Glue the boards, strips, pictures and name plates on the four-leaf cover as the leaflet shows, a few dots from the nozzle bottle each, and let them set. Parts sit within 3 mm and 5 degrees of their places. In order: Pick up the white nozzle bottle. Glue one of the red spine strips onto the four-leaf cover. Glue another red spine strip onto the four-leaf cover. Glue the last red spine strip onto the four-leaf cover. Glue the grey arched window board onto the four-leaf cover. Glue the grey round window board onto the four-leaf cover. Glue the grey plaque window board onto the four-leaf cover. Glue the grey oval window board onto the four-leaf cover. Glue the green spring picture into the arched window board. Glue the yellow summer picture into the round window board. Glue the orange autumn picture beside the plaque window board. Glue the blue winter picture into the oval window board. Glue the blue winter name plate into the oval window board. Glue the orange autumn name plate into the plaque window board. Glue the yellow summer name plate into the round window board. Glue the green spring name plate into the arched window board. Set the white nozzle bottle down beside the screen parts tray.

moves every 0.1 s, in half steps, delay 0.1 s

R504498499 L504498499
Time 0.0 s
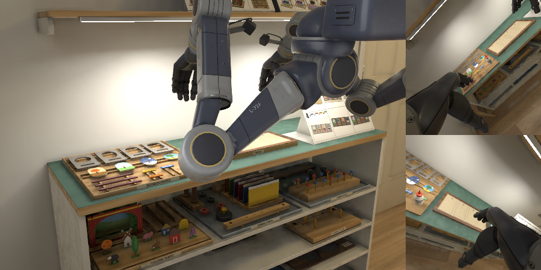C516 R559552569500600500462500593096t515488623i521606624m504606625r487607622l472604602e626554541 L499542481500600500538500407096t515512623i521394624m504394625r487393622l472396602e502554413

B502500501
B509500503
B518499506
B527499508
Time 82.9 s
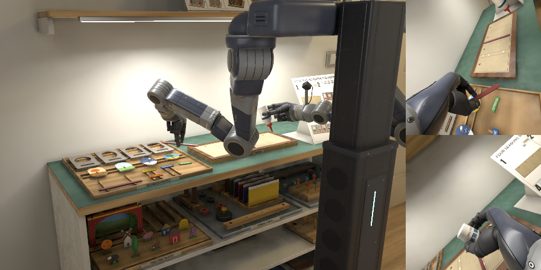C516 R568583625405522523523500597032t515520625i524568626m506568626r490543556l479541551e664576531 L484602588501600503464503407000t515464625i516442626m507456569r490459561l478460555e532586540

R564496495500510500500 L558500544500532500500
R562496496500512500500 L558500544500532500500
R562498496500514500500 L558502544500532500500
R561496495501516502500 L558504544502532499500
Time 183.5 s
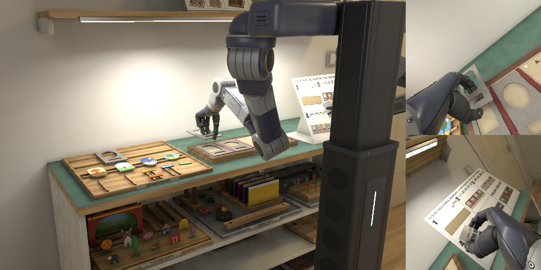C516 R634581639420523555556500583031t515521624i524567625m506568626r490542558l479541553e679547518 L513604620500600500552500415042t515483624i524426625m506426626r490458557l478459552e555586532

Rt501507499m500495498 L579500509
L579500509e526492491
L577500510
L577500510
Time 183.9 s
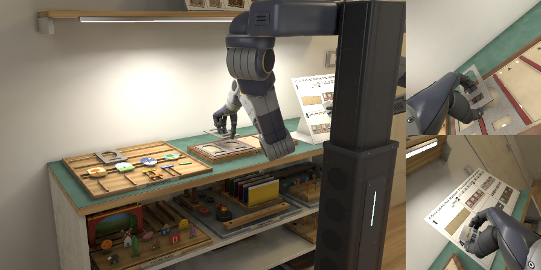C516 R634581639420523555556500583031t515521624i524567625m506568625r490542558l479541553e679547518 L531604622500600500552500415042t516483624i524426625m506426626r490458557l478459552e560585530

L574500510
L576504508
L575510507
L567516503
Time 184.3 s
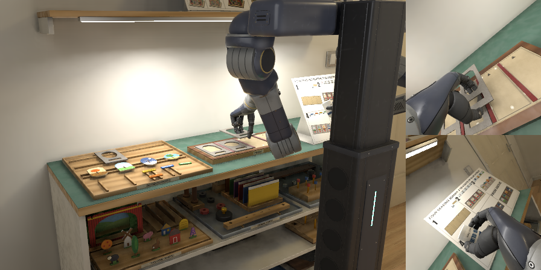C516 R634581639420523555556500583031t515521624i524567625m506568625r490542558l479541553e679547518 L548605625500600500552500415042t516483624i524426625m506426626r490458557l478459552e563584529

L556522501
L540522500
L527516500
L513508498
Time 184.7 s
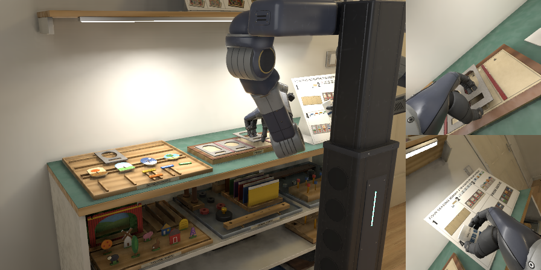C516 R634581639420523555556500583031t515521624i524567625m506568625r490542558l479541553e679547518 L559610625500600500552500415042t516483624i524426625m506426626r490458557l478459552e565583528

hold
hold
hold
hold
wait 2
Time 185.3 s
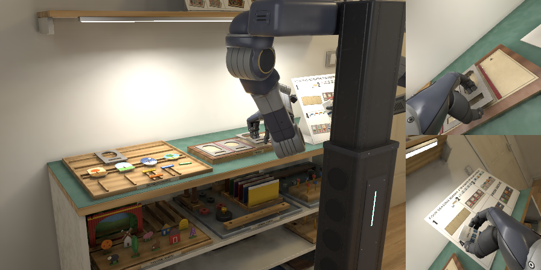C516 R634581639420523555556500583031t515521624i524567625m506568625r490542558l479541553e679547518 L560610625500600500552500415042t516483624i524426625m506426626r490458557l478459552e565583528

L496498498
hold
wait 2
L500502497497500500500
L502504499494500499500
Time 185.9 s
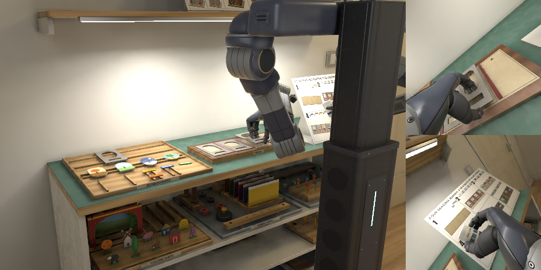C516 R634581639420523555556500583031t515521624i524567625m506568625r490542558l479541553e679547518 L560611625500600499552499415042t516483624i524426625m506426626r490458557l478459552e565583528

L501504502494500499500
L501506502494500499500
L502504499494500499500
L502502499494500499500
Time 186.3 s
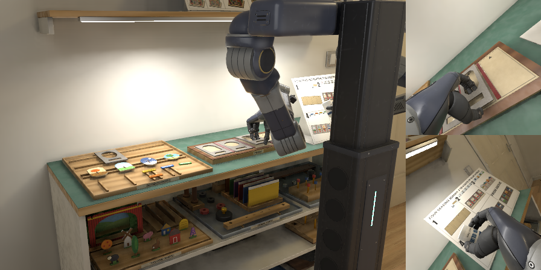C516 R634581639420523555556500583031t515521624i524567625m506568625r490542558l479541553e679547518 L560612626501600495552495415042t516483624i524426625m506426626r490458557l478459552e566582530

hold
hold
hold
L498500497
Le506498498
